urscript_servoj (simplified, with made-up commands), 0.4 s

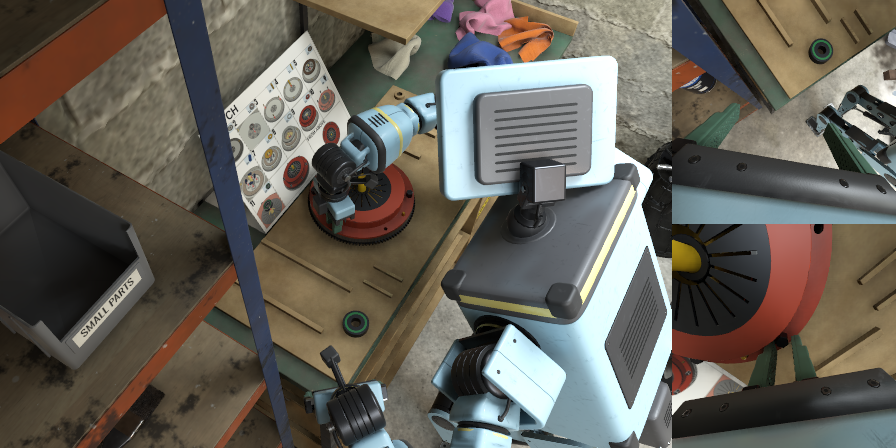R joints 137 2 -97 74 -76 87 10, 537 46 72, 0 0 -100, -87 49 0, 21. L joints 150 114 -79 138 119 -94 -15, 288 398 154, 33 -35 -88, -72 -70 0, 110. Torso joints 298. Base. Camera 89 724 1237, 31 -48 -82, -84 -55 0
right: servoj([2.3942, 0.0371, -1.6917, 1.2886, -1.3184, 1.5257, 0.1748])
right: rq_move(207)
left: servoj([2.6196, 1.9971, -1.3720, 2.4076, 2.0799, -1.6353, -0.2630])
left: rq_move(0)
set_torso([0.298])
set_base([0.000, 0.000, 0.0000])

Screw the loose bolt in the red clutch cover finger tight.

right: servoj([2.3768, 0.0389, -1.6666, 1.2923, -1.3414, 1.5427, -0.1397])
set_base([0.000, 0.000, 0.0001])
